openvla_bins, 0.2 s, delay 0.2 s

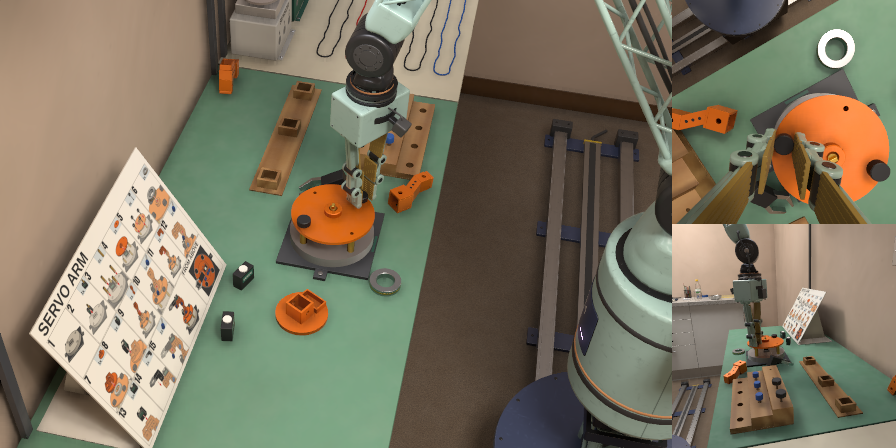R 50 -64 1823, -5 70 71, -75 45 -49, 24. Base. Camera 1339, 4 -71 -71

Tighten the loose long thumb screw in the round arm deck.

128 128 127 125 172 172 20 128 128 128
